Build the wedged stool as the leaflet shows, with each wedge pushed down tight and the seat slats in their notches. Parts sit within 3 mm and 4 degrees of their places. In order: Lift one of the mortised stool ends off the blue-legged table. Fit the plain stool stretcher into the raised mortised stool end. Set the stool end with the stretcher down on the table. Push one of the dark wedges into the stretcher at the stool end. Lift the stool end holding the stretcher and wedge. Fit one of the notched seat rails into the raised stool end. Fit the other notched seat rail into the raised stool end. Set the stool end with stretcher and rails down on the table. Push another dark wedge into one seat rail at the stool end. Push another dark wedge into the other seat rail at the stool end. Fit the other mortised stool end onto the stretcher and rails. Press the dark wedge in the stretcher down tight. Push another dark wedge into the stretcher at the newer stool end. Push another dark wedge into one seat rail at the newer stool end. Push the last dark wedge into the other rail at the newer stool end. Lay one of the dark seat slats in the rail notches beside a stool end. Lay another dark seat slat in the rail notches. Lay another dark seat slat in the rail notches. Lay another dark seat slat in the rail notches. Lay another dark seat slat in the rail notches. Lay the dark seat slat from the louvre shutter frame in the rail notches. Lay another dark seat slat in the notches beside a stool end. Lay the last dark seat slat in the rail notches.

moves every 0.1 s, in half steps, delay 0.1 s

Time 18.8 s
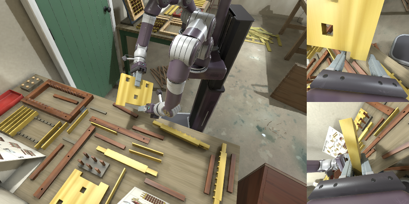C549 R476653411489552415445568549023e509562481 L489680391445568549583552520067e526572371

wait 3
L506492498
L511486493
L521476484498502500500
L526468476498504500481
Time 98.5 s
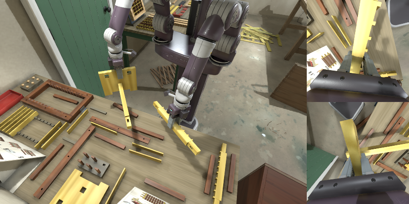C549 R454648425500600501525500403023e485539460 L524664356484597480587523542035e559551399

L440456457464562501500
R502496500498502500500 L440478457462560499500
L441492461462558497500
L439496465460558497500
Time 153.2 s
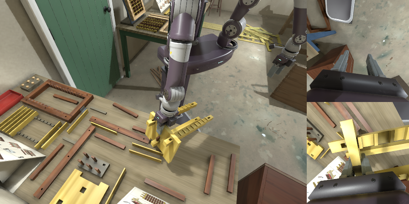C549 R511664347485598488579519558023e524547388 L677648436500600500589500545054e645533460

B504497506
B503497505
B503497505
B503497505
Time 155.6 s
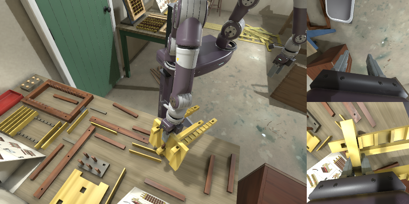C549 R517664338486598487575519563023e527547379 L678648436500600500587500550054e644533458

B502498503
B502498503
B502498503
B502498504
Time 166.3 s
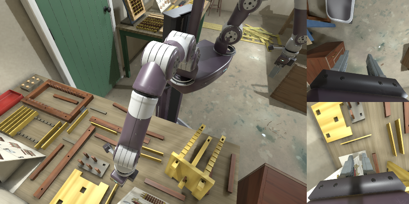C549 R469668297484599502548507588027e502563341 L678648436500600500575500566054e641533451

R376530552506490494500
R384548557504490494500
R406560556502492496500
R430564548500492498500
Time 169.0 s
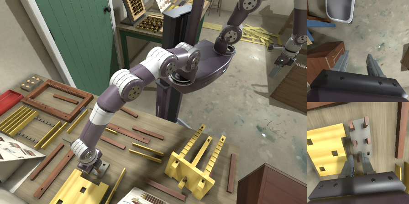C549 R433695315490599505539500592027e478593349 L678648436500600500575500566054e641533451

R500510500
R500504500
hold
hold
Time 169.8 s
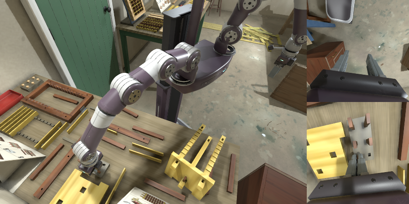C549 R433698315490599505539500592007e478596349 L678648436500600500575500566054e641533451

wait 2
R500488502
R500474502
R504452502
R514432503500496502500
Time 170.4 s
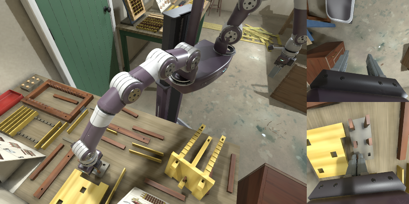C549 R433696315490599505539500592007e478594349 L678647436500600500575500566054e641533451

R534418503504488502500
R558416503506480504500
R591426505510470505500
R615438503513460507500
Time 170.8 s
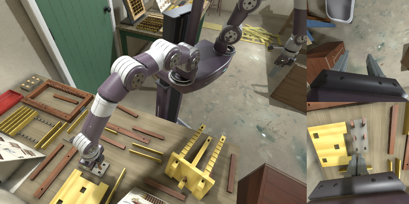C549 R439681315487599505532499595007e483577349 L678648436500600500575500566054e641533451

R625448502513456507500
R626454500511454507500
R627460502511452507500
R627462502509450507500
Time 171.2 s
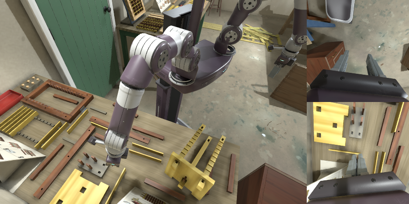C549 R463670315479597507502493600007e499559347 L678648436500600500575500566054e641533451

R624460500507450507500
R624458498507452507500
R624458500506452506500
R625460502506450506500
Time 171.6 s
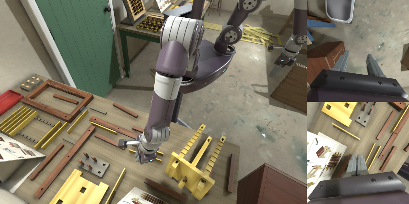C549 R489661314470595503468487594007e518549349 L678648436500600500575500566054e641533451

R624462500504448506500
R620468496504450506500
R606480498504458504500
R584496499502466502500
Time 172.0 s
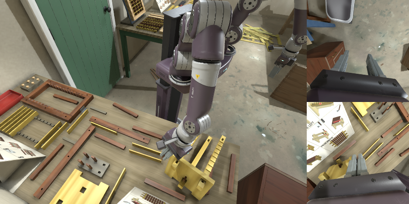C549 R515654313465593495438481576007e535541354 L678648436500600500575500566054e641533451

R556512504502478500500
R533524505502488498500
R514522505
R506514502
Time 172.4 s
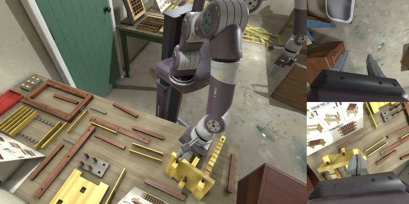C549 R528655314465593490426479564007e543542354 L678648436500600500575500566054e641533451

hold
R500500502
hold
hold
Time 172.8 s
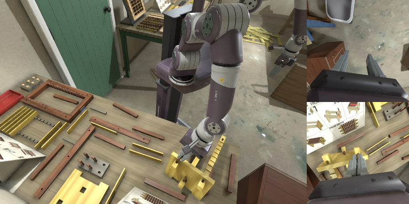C549 R529657314466593490426479564007e544543353 L678648436500600500575500566054e641533451

hold
hold
R496500502
hold
hold
R498498502
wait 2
R498500500
R500504500498498500500
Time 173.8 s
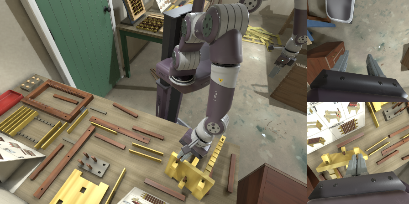C549 R529657314466593490426479564007e543543353 L678648436500600500575500566054e641533451

R500508500
R502508500
R502508500
hold
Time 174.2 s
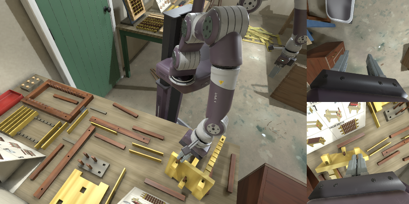C549 R529659313466593489425480563007e544545352 L678648436500600500575500566054e641533451

R500502500
R502500498
R502500498498498498500
R498502500493496493500
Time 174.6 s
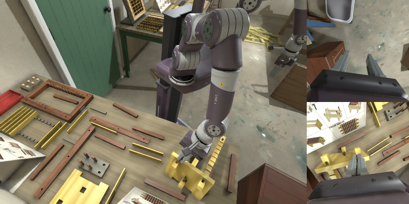C549 R529660313465593489425479563007e544545352 L678648436500600500575500566054e641533451

R494502502491496489500
R492502505491498489500
R492504505493500493500
R493504507495498492500
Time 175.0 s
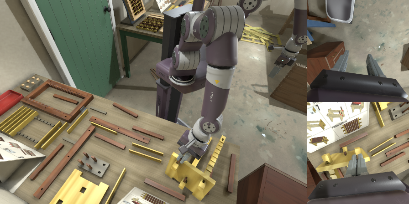C549 R529661313471594484423487562007e541545354 L678648436500600500575500566054e641533451

R493502507495498492500
R493502507496498494500
R492504505496498494500
R492504505496498494500
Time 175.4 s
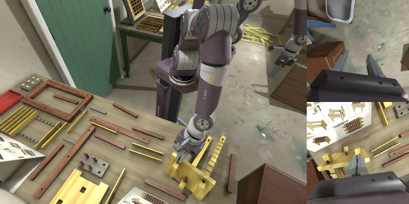C549 R528662313477595479421494561007e539545356 L678648436500600500575500566054e641533451

R494506504496500494500
R494508504498500496500
R496510502
R496510500
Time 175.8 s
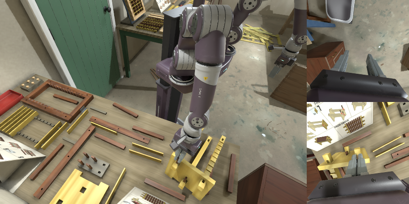C549 R527663314482595476421500561007e537546358 L678648436500600500575500566054e641533451

R498510500
R498510500
R498510500
R498510502
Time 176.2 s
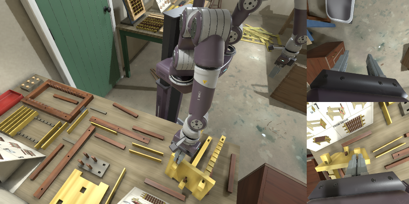C549 R527666314481595477421499561007e537548357 L678648436500600500575500566054e641533451

R498510502
R498512502
R498510500
R498508500
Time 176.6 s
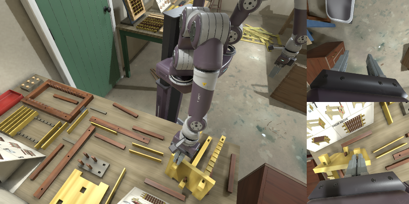C549 R526668314481595476421500561007e537550357 L678648436500600500575500566054e641533451

R498508500
R496508500
R498506502
R498504502
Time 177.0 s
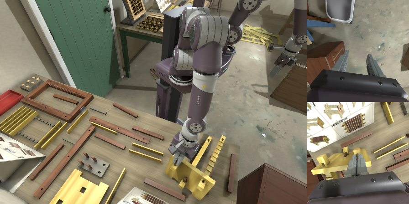C549 R526669313481595476421500561007e536552356 L678648436500600500575500566054e641533451

R498506502
R498506500
R498506500
R498506500
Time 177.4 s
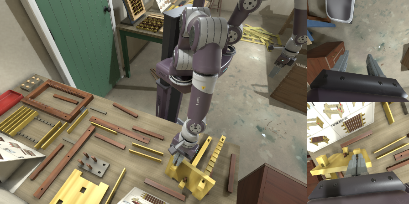C549 R526670313481595476421500561007e536552356 L678648436500600500575500566054e641533451

R498508500
R498510500
hold
R498500500
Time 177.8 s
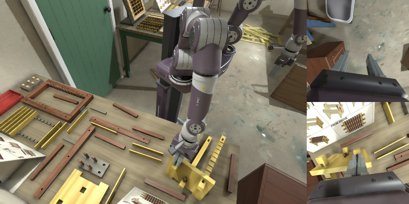C549 R526671313481595476421500561007e536553356 L678648437500600500575500566054e641533451

hold
hold
hold
hold
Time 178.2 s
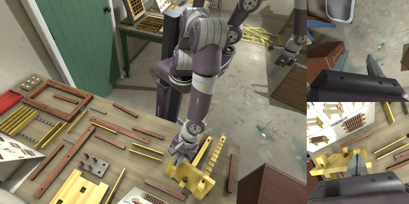C549 R526671313481595476421500561007e536553356 L678648436500600500575500566054e641533451

hold
R500500502500500500515
hold
hold
